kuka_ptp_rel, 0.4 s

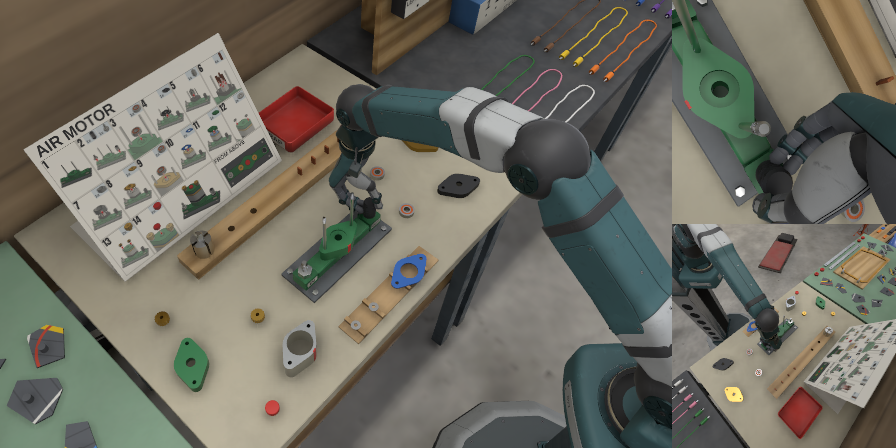R joints 50 50 70 60 -24, 429 -440 65, -54 27 -80, 72 -35 -60, 29, tips 15 23 124, 21 67 125, 4 68 124. Torso joints 630. Base. Camera 514 238 964, -2 -58 -82, -100 3 0

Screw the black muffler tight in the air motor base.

PTP_REL {A1 3.01, A2 -2.18, A3 4.01, A4 -1.73, A5 45.46}
GRIP(13.8)
SET_thumb({thumb_x 1.1, thumb_y 1.7, thumb_z -0.1})
SET_index({index_x -0.2, index_y -2.1, index_z -0.3})
SET_middle({middle_x -0.3, middle_y -1.6, middle_z 0.3})
